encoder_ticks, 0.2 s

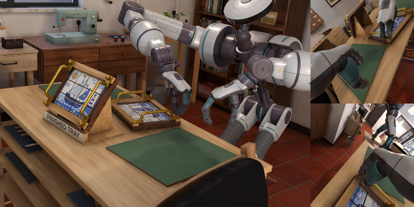R joints -31 138 65 118 111 -34 -21, 632 15 74, 8 5 -100, 9 99 6, 7, tips 21 39 154, 30 66 154, 6 67 155. L joints 145 71 -103 118 96 -54 3, 679 257 121, 0 0 -100, -71 70 0, 66, tips 21 -15 153, 30 -101 155, 5 -101 154. Torso joints 283. Base. Camera 1997 1104 693, -70 -63 -32, -69 72 8
1697,3621,2784,3391,3313,1661,1803,7,21,39,154,30,66,154,6,67,155,3701,2851,874,3391,3141,1429,2082,66,21,-15,153,30,-101,155,5,-101,154,283,0,0,2048

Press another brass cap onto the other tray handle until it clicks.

1696,3622,2782,3391,3311,1663,1804,1,20,50,151,29,62,153,6,61,152,3701,2851,874,3391,3141,1429,2082,66,21,-15,153,30,-101,155,6,-100,154,283,0,0,2048
